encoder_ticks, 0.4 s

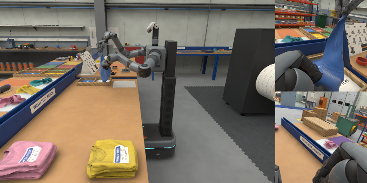R joints 60 38 -19 105 74 -84 35, 597 -26 392, -10 43 -90, 85 51 15, 0, tips 12 45 123, 23 46 123, 6 55 127, -13 48 121. L joints 30 71 -26 130 84 -44 53, 522 81 248, -16 -69 -71, -96 29 -7, 0, tips 15 -45 121, 24 -55 125, 6 -55 124, -13 -50 121. Torso joints 649. Base. Camera 299 1761 606, -4 -94 -35, -100 4 1
2736,2485,1834,3240,2885,1095,2451,0,12,45,123,23,46,123,6,55,127,-13,48,121,2389,2859,1754,3524,3002,1551,2646,0,15,-45,121,24,-55,125,6,-55,124,-13,-50,121,649,0,0,2048

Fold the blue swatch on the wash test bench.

2760,2504,1822,3156,2901,1082,2309,0,22,76,106,22,29,114,6,38,119,-13,48,121,2481,2827,1673,3597,2723,1429,2937,0,21,-69,108,22,-37,116,6,-46,120,-13,-50,121,649,0,0,2048
